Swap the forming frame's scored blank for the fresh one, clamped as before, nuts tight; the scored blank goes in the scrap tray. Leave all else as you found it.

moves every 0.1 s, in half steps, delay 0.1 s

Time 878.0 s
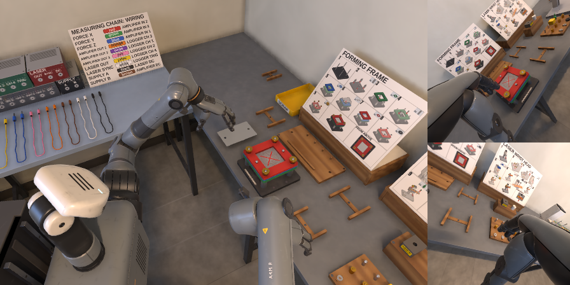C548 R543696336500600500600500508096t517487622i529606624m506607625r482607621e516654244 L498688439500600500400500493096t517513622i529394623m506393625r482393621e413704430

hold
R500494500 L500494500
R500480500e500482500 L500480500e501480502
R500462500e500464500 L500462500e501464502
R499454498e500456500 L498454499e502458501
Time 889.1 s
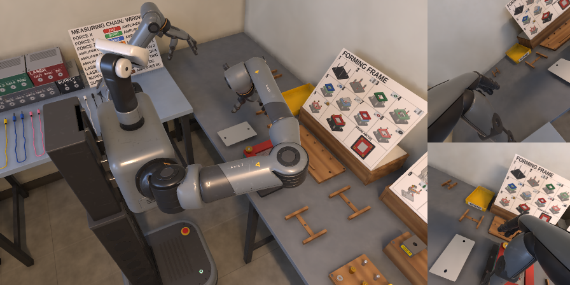C548 R528685463476595519593516534096t517487622i529606623m506607625r482607621e543644360 L462676542500600500408500460096t517513622i529394623m506393625r482393621e384692505

R434482516532528566500e504518470
R434472516532534574500e504522468
R436458515531538583500e504524462
R443444511529544594500e502526460
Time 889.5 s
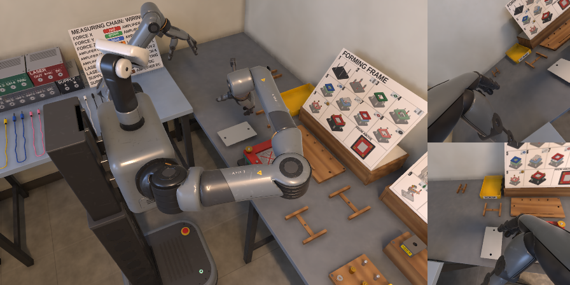C548 R513681468444568548583551524096t517487622i529606623m506607625r482607621e544647354 L462676542500600500408500460096t517513622i529394623m506393625r482393621e384692505

R457432509525548601500e501526456
R471422508520552613500e499524457
R491416505516552620500e498526453
R514416498511554625500e494528454
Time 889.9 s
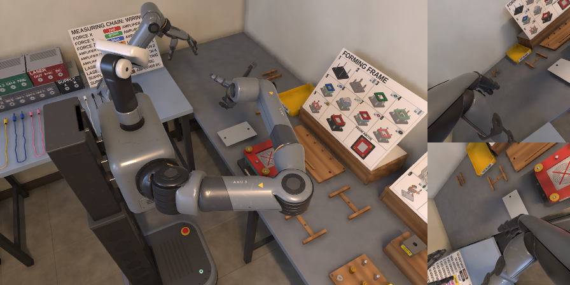C548 R503664472439508579532594516096t517487622i529606623m506607625r482607621e544652345 L462676542500600500408500461096t517513622i529394623m506393625r482393621e385692505

R538420494505554633500e493528452
R561430490502554640500e491528453
R583442484502554646500e490530453
R602454479507552649500
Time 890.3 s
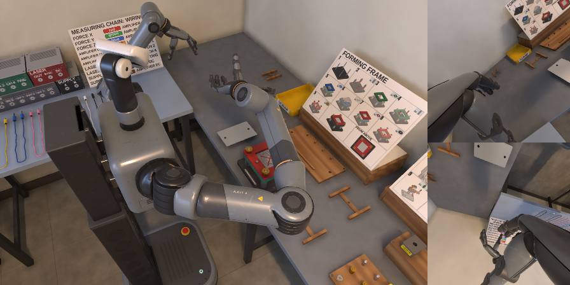C548 R512645471493466594446580525096t517487622i529606623m506607625r482607621e543657336 L462676542500600500408500461096t517513622i529394623m506393625r482393621e385692505

R619464474512554646500
R630478469519554632500
R639490463523556618500e489554480
R641510454522556604500e489562489
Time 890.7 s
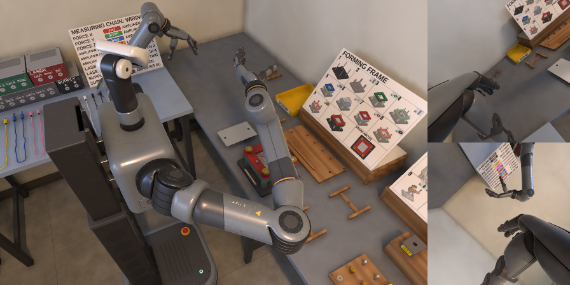C548 R539638465558489580419494558096t517487622i529606623m506607625r482607621e540663327 L462676542500600500408500461096t517513622i529394623m506393625r482393621e385692506

R636536443517558593500e487562489
R623562434511556588500e484560496
R603582429506552583500e483554492
R582598426498550579500e484550494
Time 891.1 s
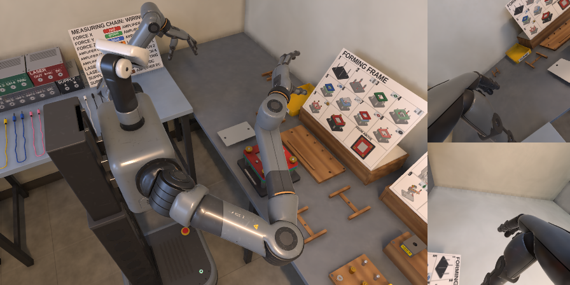C548 R569646452578534552474442577096t517487622i529606623m506607625r482607621e537675324 L462676542500600500408500460096t517513622i529394623m506393625r482393621e384692505

R558608424494546576500e482548494
R534610427491542573500e481542493
R514606430489536567500e481538493
R498598432487530559500e481534493
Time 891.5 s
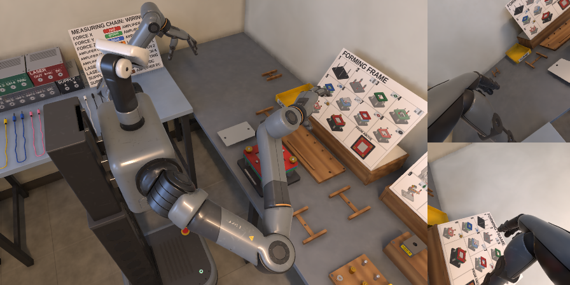C548 R582671435558577527535447577096t517487622i529606623m506607625r482607621e533685322 L462676542500600500408500460096t517513622i529394623m506393625r482393621e385692505

R487590437486526556500e481532493
R481578443484522548500e484526494
R476566450484516542500e486522495
R477552459487512535500e488516495
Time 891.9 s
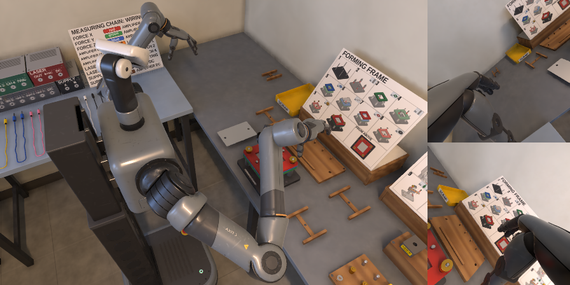C548 R579691421525596510566475571096t517487622i529606623m506607625r482607621e529692320 L462676542500600500408500460096t517513622i529394623m506393625r482393621e385692505

R478538464489510528500e489514497
R480528472491508521500e491512498
R485520481494506516500
R494510491
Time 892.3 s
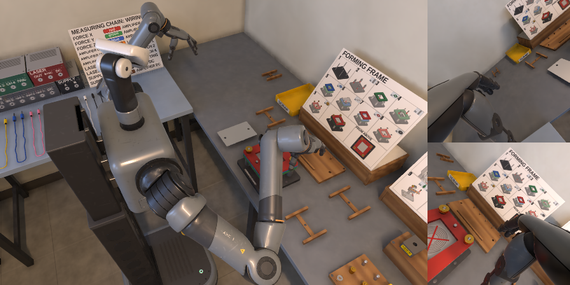C548 R573701413504600501575496566096t517487622i529606623m506607625r482607621e526695319 L462676542500600500408500460096t517513622i529394623m506393625r482393621e384692505

hold
R500500500
hold
hold
R494502502500502500500t500501500r500498500 L524506489500508500500e488480503
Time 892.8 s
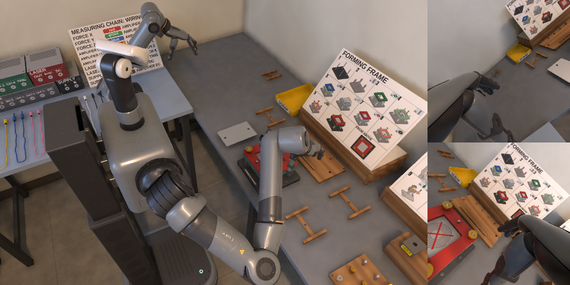C548 R572702412500600500576500565096t517487622i529606623m506607625r482607621e526696319 L462676542500600500408500460096t517513622i529394623m506393625r482393621e384692505

R488504501500504500500t500507502i500496501m500498500r500496500 L552512478500514500500e488468509
R482506503500504500500t500501501i500498501r500498500 L577518469500520500500e505470519
R480506503500506500500t500510502i500498501m500497500r500495500 L593522463500526500500
R478506504500508500500t500518503i500494502m500495501 L599524459500528500500
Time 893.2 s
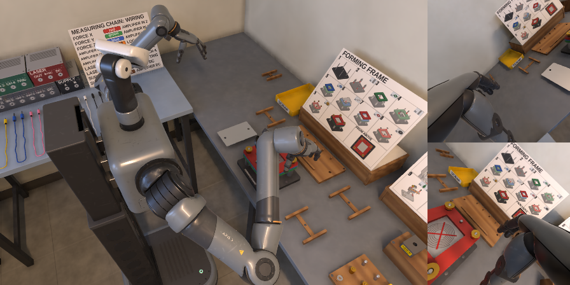C548 R569703412500600500578500563096t517491623i529604624m506605625r482604621e525696319 L474679536499600500404499472096t517513622i529394623m506393625r482393621e384687508

R478506504500508500500t500504500i499494500m500495500r500496500 L599524459501528498500
R476506504500506500500i500496500m500496500r500496500 L597522460501526498500
R476506504500508500500t500495498i500499499m500496500r500495500 L598522457499528498500
R476508504501508502500t500501500i500497500m500495500r500495500 L598522455499528498500
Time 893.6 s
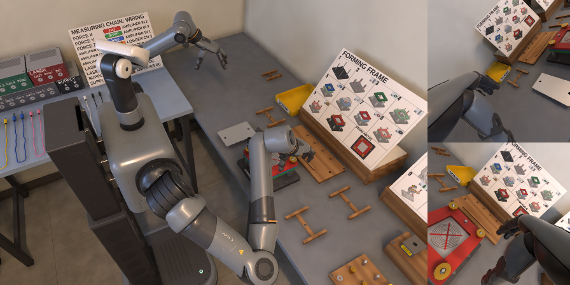C548 R564704413501600500581499558084t517498624i528597625m506600625r483598621e525698319 L495684527499600500400499492096t517513622i529394623m506393625r482393621e392679515

R476508504501508502500t500504500i500496500r500495500 L597524453499528498500
R478506504498506501500t500504500i500496500m500496500r500495500 L592526450501530496500
R478506504500506500500i500496500m500495500r500495500 L587526446501530496500t500498501i500502501m500502500r500502500
R476506504500508500500t500503500i500496500m500495500r500496500 L585526440499530496500t500494502i500503501
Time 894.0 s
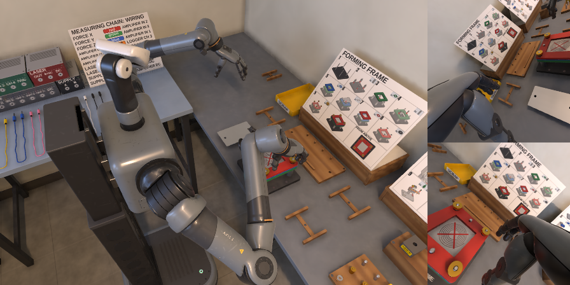C548 R559706414500600500584500554075t517502624i528593625m506594625r483591621e524699320 L516690516499600500401499515096t517513622i529394623m506393625r482393621e405667522

R476508504500508500500t500504500i500496500m500495500r500495500 L582526435499530498500t500499500i500502500m500502500r500502500
R479508506500508500500i500496500m500495500r500495500 L579528425499532498500t500497501i500505501m500505500r500505500
R479510506500506500500t500503500i500496500m500495500r500495500 L574530420499532498500t500495500i499506500m500508500r501507500
R478510504500506500500t500503500i500496500m500495500 L566530414499532498500t500492500i499506500m500505500r500505500
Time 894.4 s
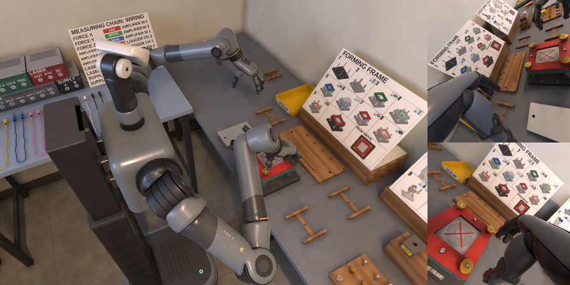C548 R554708415500600500587500548066t517505624i527587625m506588625r484585621e524701322 L533696502499600500407499537094t517509623i529399625m506398625r482398621e424671525

R478512504500506500500t500503500i500496500m500495500r500497500 L559530410499532498500t500492500i500505500m500506500r501506500
R477514506500504500500t500504500i500496500m500496500 L552528407499532498500t500495500i499505500m500505500
R477516506499504502500i500496500m500497500r500498500 L547530407499532498500t500494500i499508500m500507500r501507500
R479514506t500504500 L547530407501530498500t500494500i499505500m500510500r501510500
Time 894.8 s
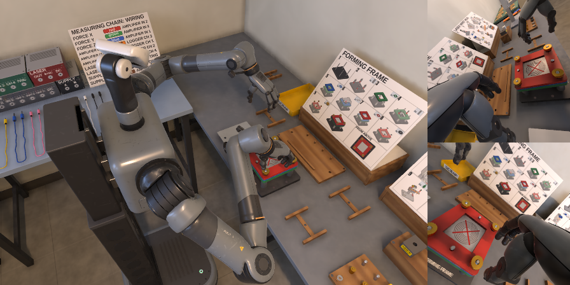C548 R549711417500600500589500545057t517509624i527582625m506582625r484582621e523703323 L545702482499600500419499558077t517500623i528407625m506406624r483405621e443679521

R483512505500502500500t500504500i500498500m500498500 L546530409499532498500t500494500i499505500m500507500r501507500
R485512504t500514499i499493499m500495499 L540534419499536498500t500494500i499505500m500505500r500505500
R488510503500502500500t499500500i500499500m500499500 L532540433499538498500t500495500i499505500m500505500r500505500
R490508503500502500500t500498500m500501500 L523536454500536500500t500495500i500505500m500505500r500505500
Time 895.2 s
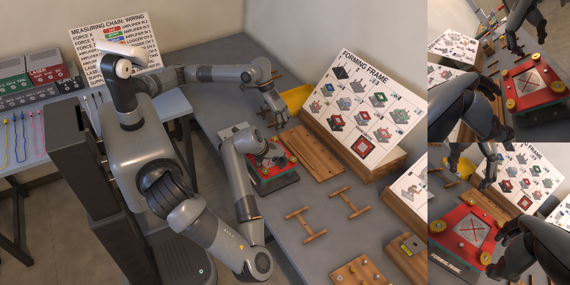C548 R545713418500600500590500544043t517518624i526577624m506578624r484581621e522704324 L554710464500600500436500577061t517492623i527415625m506414625r484414621e459684514

R494506502t500495500i500503500 L513528472500532500500t500495500i500505500m500505500r500505500
R496504501 L507516486499518498500t500489500i500506500
Ri500501500 L501504496499506498500t500499500i500502500
Lt500501500
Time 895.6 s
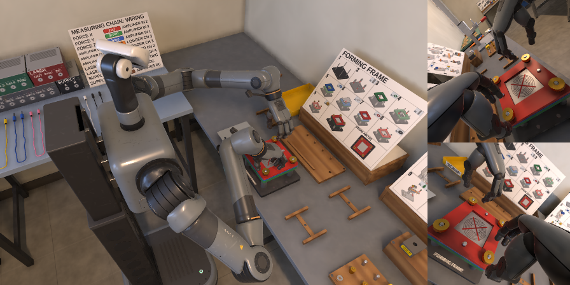C548 R544715418500600500590500543050t517513624i527580625m506580625r484581621e522705324 L557715458500600500452500588047t517483624i526421625m506420625r484420621e466685509

hold
R500504500t500501500r500498500 L501504502r500502500
R500522500t500505500i500497500m500499500 L502522501t500495500i500503500m500501500
R500540500500502500500t500502500i500498500m500498500r500498500 L500540500t500498500i500502500m500502500
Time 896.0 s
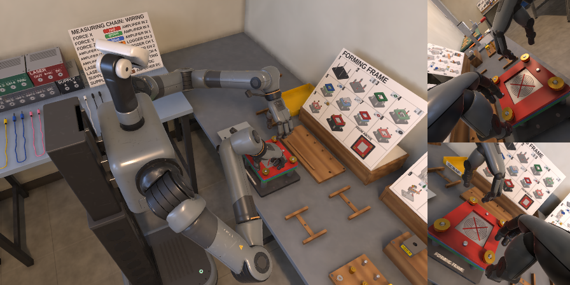C548 R544715418500600500590500543050t517514624i527580625m506580625r484580621e522705324 L557716458500600500452500588049t517486623i527421625m506420625r485421621e466686509

R500544500t500505500i500497500 L500544500t500495500i500503500
R500536500t500499500i500499500 L500536500t500501500i500499500
R500520500 L500520500i500499500
hold
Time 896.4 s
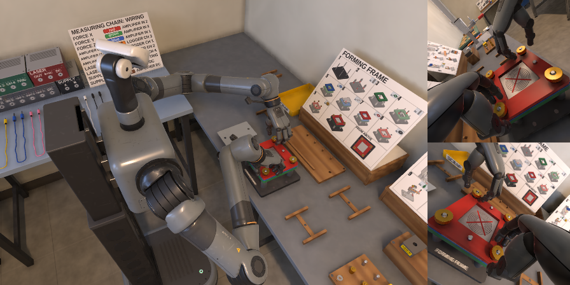C548 R544724418500600500591500542044t517517624i526577625m506578625r485579621e519707322 L557724458500600500452500588044t517483624i526423625m506422625r485422621e465689508

hold
Rt500503500i500497500m500497500r500497500 Lt500497500i500503500m500503500r500503500
Rt500508500i499491500m500492500r501492500 Lt500492500i499508500m500508500r501508500
Rt500512500i499488500m500488500r501488500 Lt500488500i499512500m500512500r501512500
Rt500511500i499492500m500488500r501488500 Lt500489500i499511500m500512500r501512500
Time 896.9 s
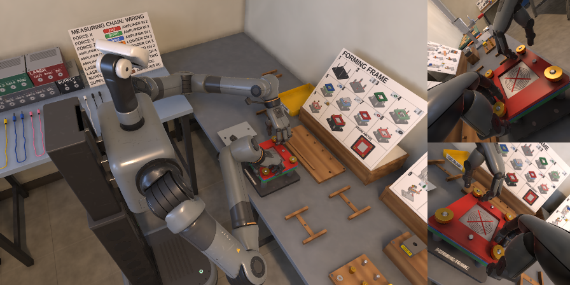C548 R544724418500600500591500542039t517519624i526574625m506575625r485575621e518707322 L557724458500600500452500588039t517481624i526425625m506425625r485425621e464689508

Rt500504500i499494500m500495500r500495500 Lt500498500i500502500m500501500r501506500
Rt500503500i500499500m500499500r500497500 Lt501493497i500504498m500501498
R498500501t500504499i500496499m500498499r500494500 Lt501484495i499509497m500503498
Rt501513496i499491497m500495498 Lt502479492i499512496m500506497
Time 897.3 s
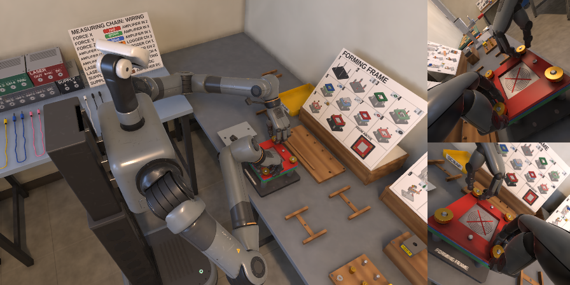C548 R545724418500600500591500542022t517527624i525566625m506566625r486565621e518707322 L557724458500600500452500588023t517472623i525433625m506431625r486436621e465689508

Rt502520493i499487496m500492497 Lt501489497i499508498m500504499
Rt502518494 Lt501488496i499511497m500507498r500503500
Rt502518494i499487496m500492497r500499500 Lt501488497
hold
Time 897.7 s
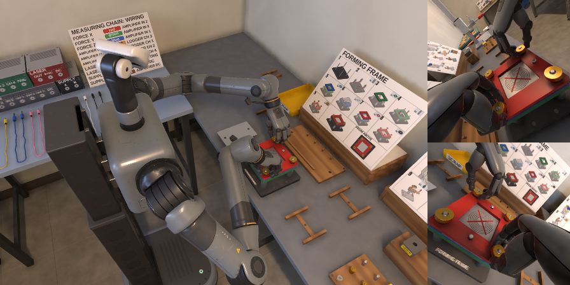C548 R544724418500600500591500542019t517530623i525565625m506565625r486559621e518707322 L557724458500600500452500588020t518469622i525433624m506432624r486436621e464689508

Lt501485495i499512497m500508498
Lt502480493i499514496m500509498
L500498500t502479492i499515495m500509497
R501500502500492500500 L501500498500492500500i499516495m500510497r500501500
R500500500501454502500 L501500498500454500500t502479492
R498500499501414502500 L501500498500414500500t502481493i499513496m500509497
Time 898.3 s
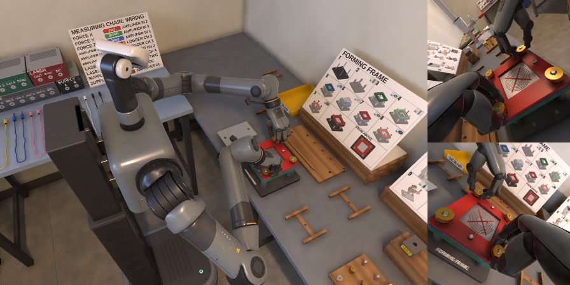C548 R544724418500600500590500544019t516529623i525564625m506565624r486559621e518707321 L557724458500600500450500586019t517469622i525435624m506433624r486439621e464690508

R498500499501394502500t503517495i499489497m500493498 L501500498500396500500t503478492i499514496
R498500499501392502500 L503500497499394498500
R497502497501390502500i499489497 L504500499499390498500
R499500496502400501500 L504500499499398498500i499513496
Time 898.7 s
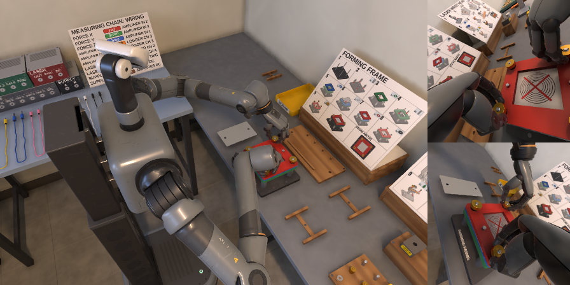C548 R544724418500600499538501592019t517530623i525564625m506565625r486559621e519695309 L557724457499600500405499532019t516469622i525436624m506433625r486439621e458695509

R498500499502436501500t502515496i499490497 L504500501501436498500
L502500501
Rt502514496 Lt504479493i499511496m500508497
Ri499491497
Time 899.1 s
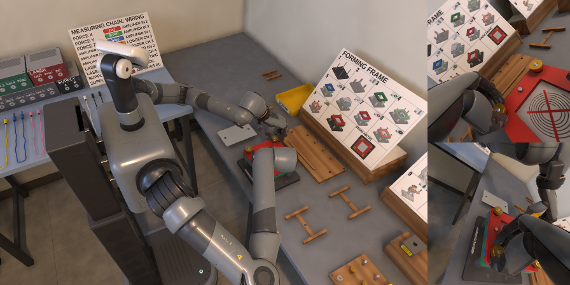C548 R544724418501600500490500600019t516529623i525564625m506565625r486559621e523689309 L558724457500600500401500484018t516470623i525436624m506434624r486439621e461700504

R498502501499508502500t502510497i499493498m500495498 Lt503484495i499508497m500506498
R498502501498544501500t501504499i500498499m500498499 L501500502501498502500t501495499i500503500m500502500
R499500504498574501500t500499500i500501500m500501500r500501500 L505500503501496502500t500501500i500499500m500499500r500499500
R505498519500560500500t500499500i500502500m500502500r500502500 L519498509t500501500i500499500m500498500r500498500
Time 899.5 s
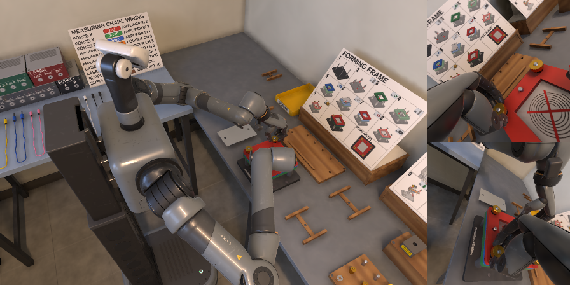C548 R544724418500600499504501600020t516528623i525564625m506565625r486559621e522690308 L558724457500600500401500483020t517471623i525436624m506433625r486439621e461700504

R516498535502526499500t500499500i500502500m500502500r500503500 L535496513500502500500t500501500i500498500m500498500r500497500
R527498530502508499500t501501499i500503500m500503500r500503500 L534498503500504500500t500498499i500497500m500497500r500497500
R532500518t502504499i501506500m500505500r499507500 L527500493t500495499i501494500m500494500r499493500
R529500517t501504499i501511500m500510500r499514500 L527502491t501496499i501489500m500490500r499489500
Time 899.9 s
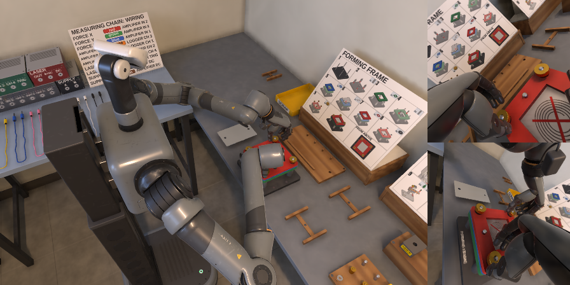C548 R546724421500600500531500595038t516513624i525567625m506568625r486561621e522693312 L562723457500600500401500484038t516487624i525434624m506431625r486437621e464699502

R524500520 L529500494m500493500r499488500
R512500528t502508499r499510500 L531500506t501490499r499491500
R501500533t503509499 L527500517t500488499i500498500
R490500532t505509499 L520500528t497488499
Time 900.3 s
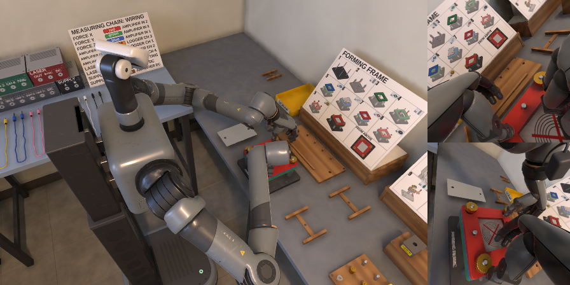C548 R551724424500600500531500595050t514511623i526577625m506578625r485575621e525694315 L567724455499600500401499484051t520491624i526423624m506422625r485424621e468698500

R478498527t506507500 L509500535t495491499
R469498515 L494500533t494497499
R466498503t507500501 L483500523t498503500
R474500486t503497501 L477498514t500506501
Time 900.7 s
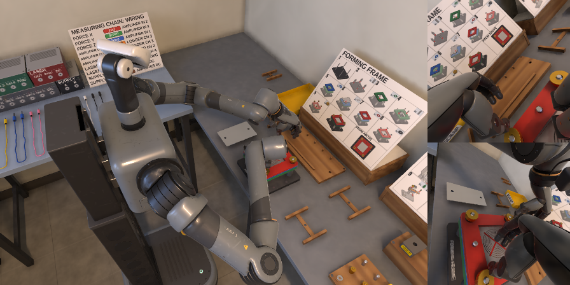C548 R548724430500600500530500595039t517522622i526578625m506578625r485578621e526695319 L570724461500600500401500483039t517478622i526423624m506422625r485422621e468697501

R483500476t500495501 L476498502
R493500475t497494501 L478502494t501507501
R502502475t495492501 L481502484t502507501
R514502476t494491500 L487500476t502507501
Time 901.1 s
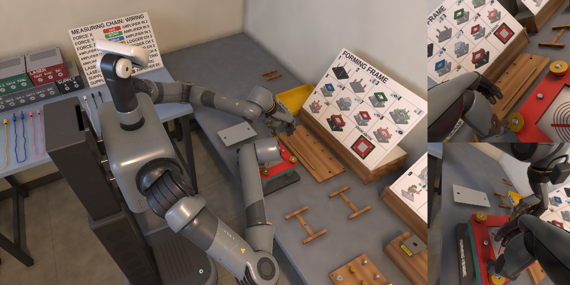C548 R544723427500600500531500595039t522522623i526578625m506578625r485578621e524695315 L565723464500600500401500484042t515480623i526423624m506422625r485422621e464698503

R525500477t493491500 L494502469t503506501
R533500485t491492500 L505502465t504503501
R538502494t490496499 L515500469t505500500
R533502506t492503499 L521500480t505496500
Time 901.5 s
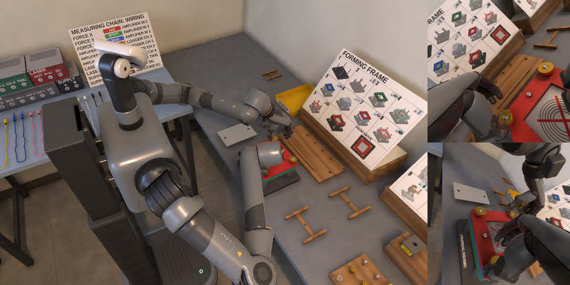C548 R546723423500600500531500595052t520509624i526578625m506578625r485578621e523694312 L562723459500600500401500484052t514491624i526423624m506422625r485422621e464699502

R523500517t495506499 L525500491t504493500
R509498527t499505500 L524500506t502491500
R500498529t501505500 L525500516t500489499
R491500527t504505501 L519500526t497489499
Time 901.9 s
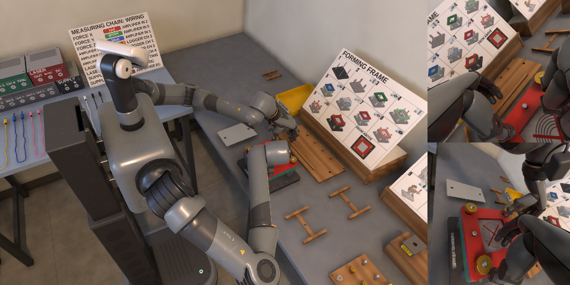C548 R551723425500600500531500595050t511511623i526578625m506578625r485578621e525694316 L567723455499600500401499484053t521492624i526423624m506422625r485422621e468698499

R481500524t506506501 L511500532t495491499
R471500516t509505501 L497500536
R464500505t510503501 L484500531t493499500e480494520
R466502488t510498501 L474498517t495502500
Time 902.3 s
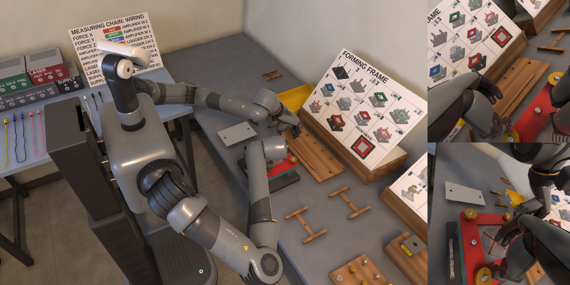C548 R549723429500600500531500595042t511520623i526578625m506578625r485578621e526695319 L570724461499600500401499484039t519478623i526423624m506422625r485422621e468697500

R476502473t507495501 L473498501t497505501
R490502472t503494500 L479500491t500505501
R503502472t500493500 L486500485t502505501
R513500478t497495500 L490500478t503505500
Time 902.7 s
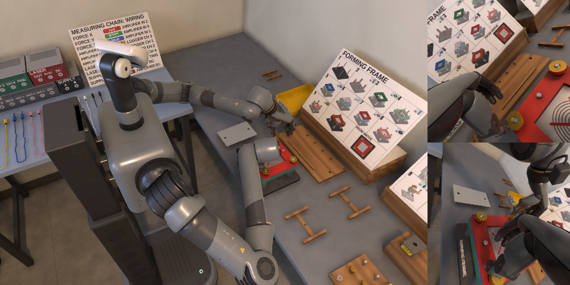C548 R544723426500600500531500595042t522519624i526578625m506578625r485578621e524695316 L564723463500600500401500484041t514480623i526423624m506422625r485422621e463697503

R521500480t495494500 L494500471t504504500
R529500486t494495500 L503500466t505503500
R535500493 L514500467t506500500
R534500503t493503500 L523500477t507496500
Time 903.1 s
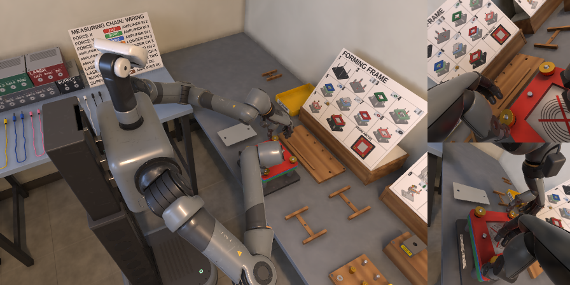C548 R546723423500600500531500595051t525510624i526578625m506578625r485578621e523694312 L562723459500600500401500484050t513489623i526423624m506422625r485422621e464698502

R525500516t492507500 L527500491t505493500
R512500528t493509500 L526500505t503491500
R501500533t496511499 L525500516t500490500
R490500532t500511499 L519500526t498490500
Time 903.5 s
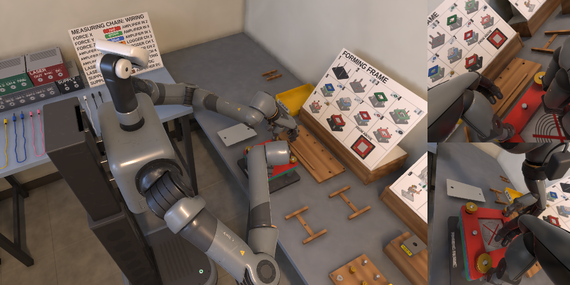C548 R551723424500600500531500595053t513508624i526578625m506578625r485578621e524694315 L567723455499600500401499484051t521490624i526423624m506422625r485422621e468698499

R480498526500500500500t504510500 L511500532t496492500
R471498516t506508500 L497500536t494496500
R466498505t508504501 L484500531t493500500
R468500490t508498501 L476500517t495503500
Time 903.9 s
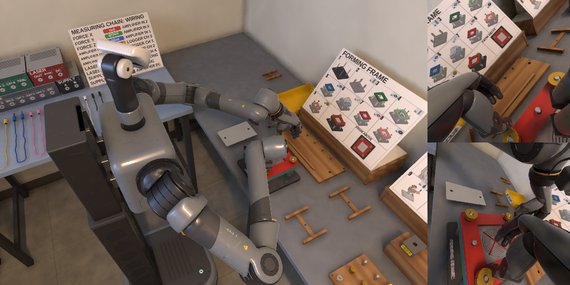C548 R549723429500600500531500595039t511522622i526578625m506578625r485578621e526695319 L570723461499600500401499484039t520478623i526423624m506422625r485422621e468697501

R477502477t506495501 L474498503t496505500
R491502473t503494501 L478500494t498506500
R503502472t501491501 L484500486t500505500
R514502474t498489501 L489500476t501505500
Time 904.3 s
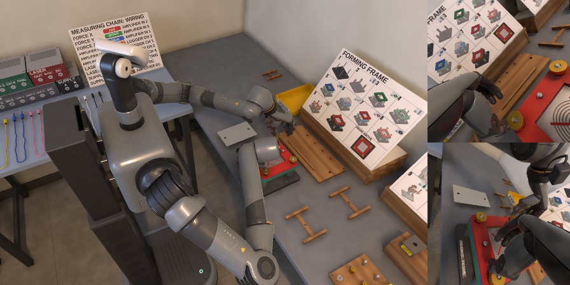C548 R544723427500600500531500595037t521524623i526578625m506578625r485578621e524695316 L564723464500600500401500484042t514481623i526423624m506422625r485422621e463698503

R523502477t495489501 L497500472t502503500
R531502485t493490500 L506500467t504502500
R537500492 L515500469t505500500
R532500504t492501500 L523500477t507496501e520492490
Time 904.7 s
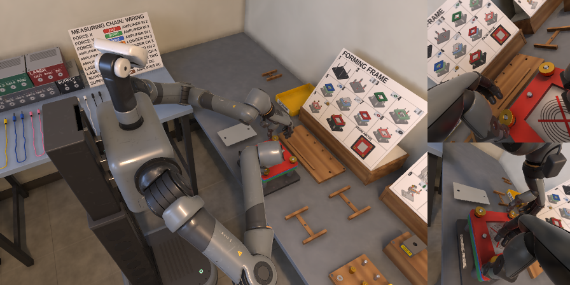C548 R546723423500600500531500595052t524510624i526578625m506578625r485578621e523694313 L562723459500600500401500484050t512489623i526423624m506422625r485422621e464699502

R523500517t492506500 L527500491t506492501
R512500528t495508500 L527500507t504490500
R502498532t498508500 L526498518t501489500
R491500527t501508500 L519498526t498490499
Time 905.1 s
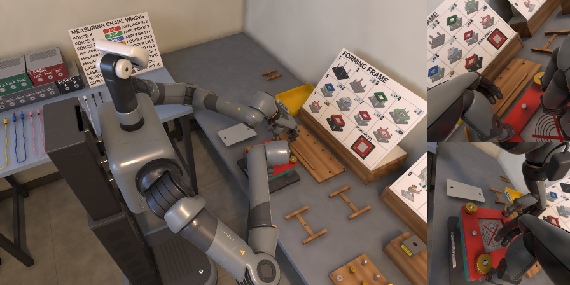C548 R551723425500600500531500595052t512509624i526578625m506578625r485578621e525694315 L567723455499600500401499484051t521490624i526423624m506422625r485422621e469697500

R480500524t504508500 L509500533t496493500
R471500516t506507500 L497500536t494496500
R465500507t509504500 L485500531t494500500
R466500490t509499501 L474500519t495503500
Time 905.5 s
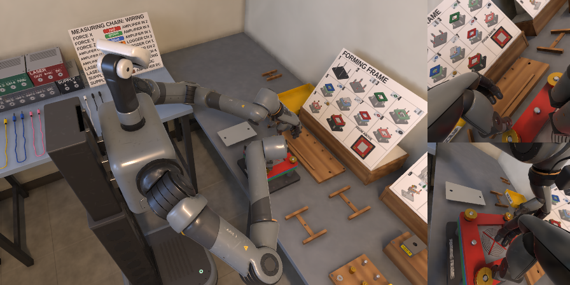C548 R549723429500600500531500595041t510520623i526578625m506578625r485578621e526695319 L570723460499600500401499484039t520478623i526423624m506422625r485422621e468696501

R475502476t508495501 L471498506t497505500
R488502470t505493501 L478498494t499507500
R500502471t502491501 L485500483t501505500
R514502474t498490501 L492500477t502504500
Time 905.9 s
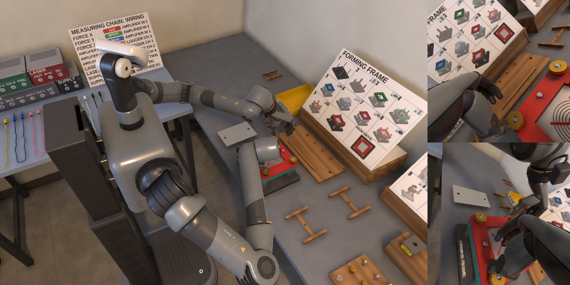C548 R544723427500600500531500595038t522523623i526578625m506578625r485578621e524695316 L564723464500600500401500484042t515481623i526423624m506422625r485422621e463698503

R521502478t495491500 L495500472t504504501
R517502485t494493500 L498500476
Lt506500501
Rt492501500 Lt506497500
